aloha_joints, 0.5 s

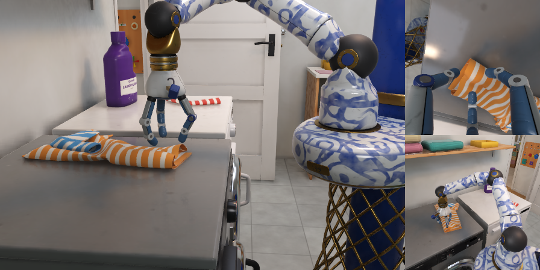R joints -108 -55 -106 102 -57 70 70, 486 -188 929, 0 0 -100, 62 -78 0, 55, tips 0 -36 146, 31 18 147, -31 18 146. Torso joints 527. Camera 962 535 1181, -60 -75 -28, -78 63 -1
[-1.883, -0.966, -1.851, 1.773, -0.998, 1.223, 1.225, 0.39, 0.000, -0.036, 0.146, 0.031, 0.018, 0.147, -0.031, 0.018, 0.146, 0.527]

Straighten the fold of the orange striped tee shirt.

[-1.898, -0.997, -1.893, 1.790, -1.034, 1.180, 1.246, 0.39, 0.000, -0.036, 0.146, 0.031, 0.018, 0.147, -0.031, 0.018, 0.146, 0.527]
